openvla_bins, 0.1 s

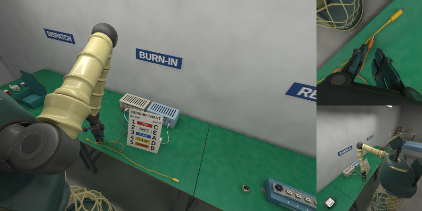R -429 238 1054, -4 76 65, -17 -64 75, 24. Base. Camera 945, 5 -76 -65

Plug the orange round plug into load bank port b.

128 128 128 128 128 128 55 128 128 128
